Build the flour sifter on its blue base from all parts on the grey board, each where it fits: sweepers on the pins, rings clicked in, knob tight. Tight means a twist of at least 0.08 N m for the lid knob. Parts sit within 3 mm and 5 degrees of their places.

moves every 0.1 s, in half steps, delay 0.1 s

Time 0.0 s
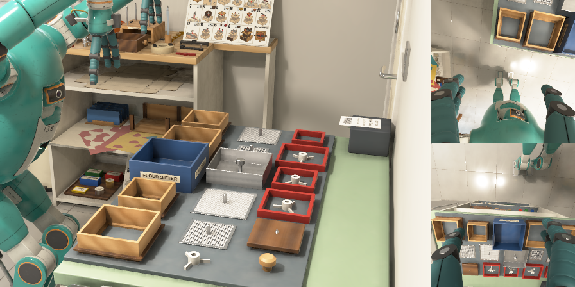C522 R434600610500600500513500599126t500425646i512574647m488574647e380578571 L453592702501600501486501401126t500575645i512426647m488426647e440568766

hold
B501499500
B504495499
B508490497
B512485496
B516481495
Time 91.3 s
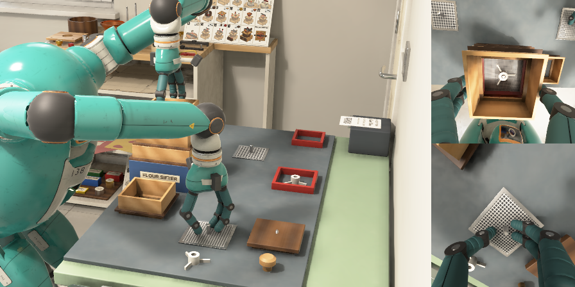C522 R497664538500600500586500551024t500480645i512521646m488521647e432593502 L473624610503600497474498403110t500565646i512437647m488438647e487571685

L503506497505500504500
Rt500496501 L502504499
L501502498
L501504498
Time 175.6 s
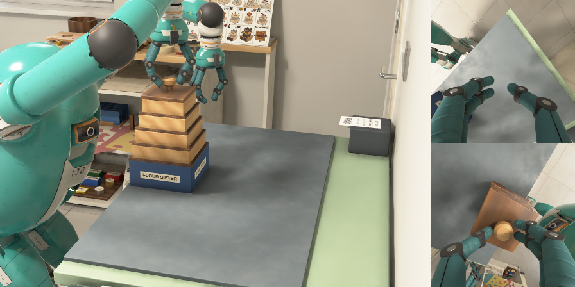C522 R473605609498600499407498464035t500473645i512526647m488526647e452570541 L497640680500600500587500549021t500516646i512477646m488478646e461589745

R500500500
hold
hold
Rt500504500i500495500m500495500
hold
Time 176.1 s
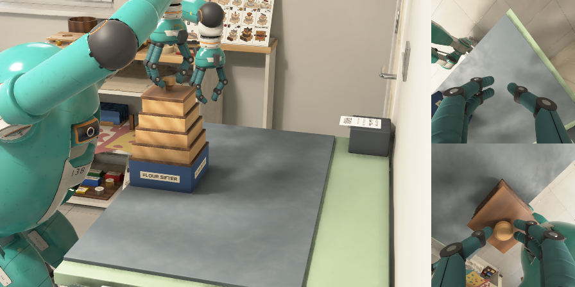C522 R473606609499600499415498447035t500473645i512526647m488526647e452570541 L497640680500600500587500549021t500516646i512477646m488478646e461589745

Rt500504500i500495500m500495500
Rt500504500i500495500m500495500
Rt500499500i500495500m500495500
Rt500502500i500499500m500499500
Rt500507498i500496498m500496498
Rt500512496i500494497m500494497
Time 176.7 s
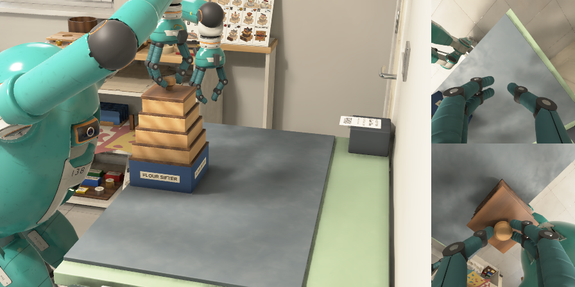C522 R473605609499600499415499447026t500477646i512520647m488520647e452570541 L497640680500600500587500549021t500516646i512477646m488478646e461589745

R500502500500508500500t500513496i500492497m500492497
R500502500500524500500i500491497m500491497e492488500
R500502500500550500500
R500502500499582502500
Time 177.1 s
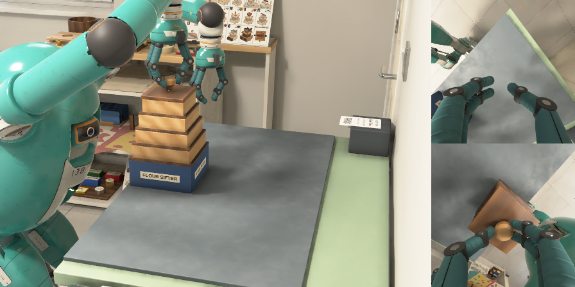C522 R473606609499600499409499458023t500479645i512519646m488520646e451569541 L497640680500600500587500549021t500516646i512477646m488478646e461589745

R500502500499600502500e480474498
R500502500500606500500
R500502500500606500500e473470499
R500502500500606500500
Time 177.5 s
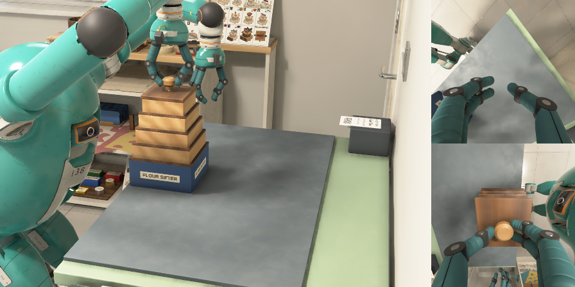C522 R473606609498600500404498529023t500479645i512519646m488519646e447564540 L497640680500600500587500549021t500516646i512477646m488478646e461589745

R500502500500606500500
R500502500500608500500e488488499
R500502500500608500500e497498497
R500502500500606500500
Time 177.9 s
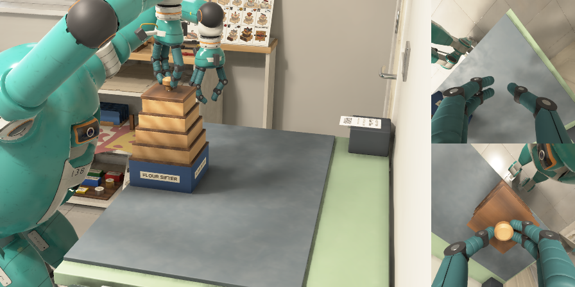C522 R473606609499600501454499589023t500479645i512519646m488519646e443559540 L497640680500600500587500549021t500516646i512477646m488478646e461589745

R500502500500606500500e501500498
R499502502500608500500e507508496
R500502500502608501500
R500502500500608500500e500500500
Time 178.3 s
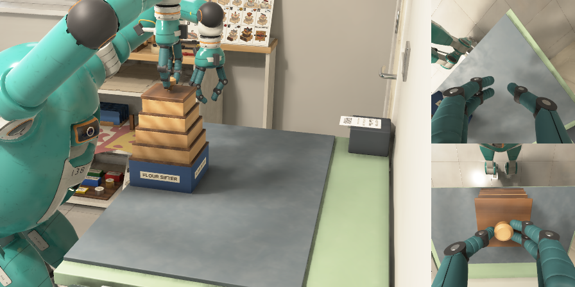C522 R472606609500600501530499595023t500479645i512519646m488519646e443560540 L497640680500600500587500549021t500516646i512477646m488478646e461589745

R500502500500608500500e502502501
R501502502500608500500e499500502
R500502500500608500500e499500502
R500502500500606500500
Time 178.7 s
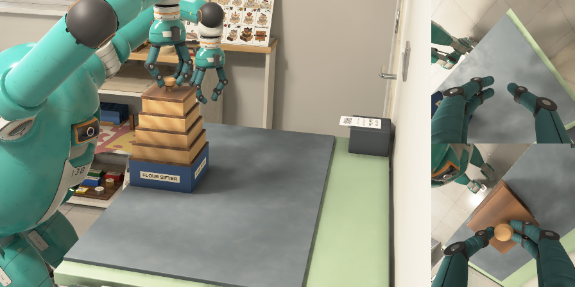C522 R472606609501600500589499545023t500479645i512519646m488519646e443559540 L497640680500600500587500549021t500516646i512477646m488478646e461589745

R502502501500606500500e501500502
R500502500500608500500e504502501
R500502500500608500500e501500502
R500502500500606500500e501500502
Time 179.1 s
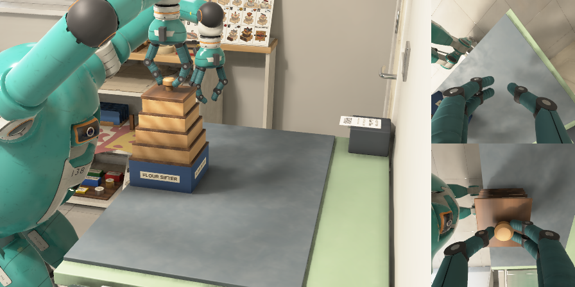C522 R472606609501600499595499468023t500479645i512519646m488519646e443559541 L497640680500600500587500549021t500516646i512477646m488478646e461589745

R500502500500608500500
R501502498500608500500e501500502
R501502498500606500500
R501502498500608500500
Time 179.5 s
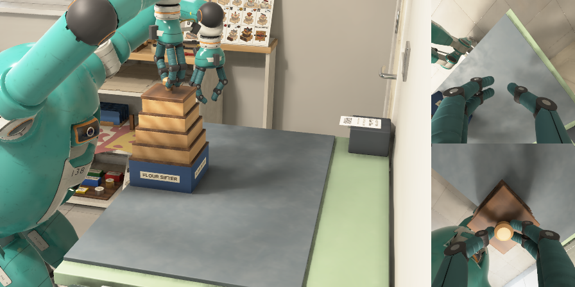C522 R472606609500600499544499410023t500479645i512519646m488519646e443558541 L497640680500600500587500549021t500516646i512477646m488478646e461589745

R500502500500584500500
R500502500500540500500
R499502498500512500500
hold
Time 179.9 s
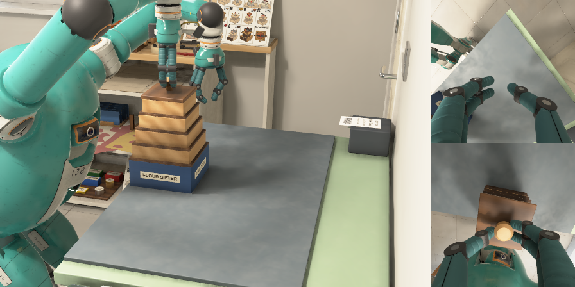C522 R473606609500600499498499400023t500479645i512519646m488519646e441556542 L497640680500600500587500549021t500516646i512477646m488478646e461589745

hold
R500500500499496502500t500506498i500496499m500496499
R500500500499492502500t500500499i500499500m500499500
R498500499500486500500t500498500i500501500m500501500
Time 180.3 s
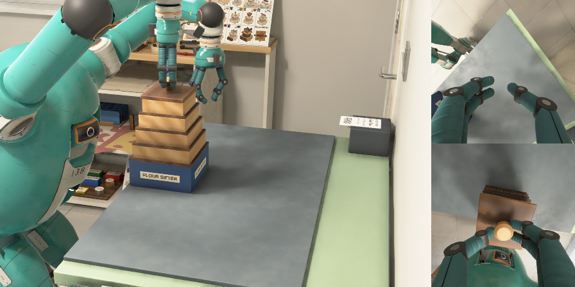C522 R473606609499600498498498400024t500478645i512520646m488520646e441556542 L497640680500600500587500549021t500516646i512477646m488478646e461589745

R498498499501476498500t500497500i500503500m500503500
R500498500500444500500t500497500i500504500m500504500
R500500500500412500500e518520495
R500500500500396500500i500503500m500503500
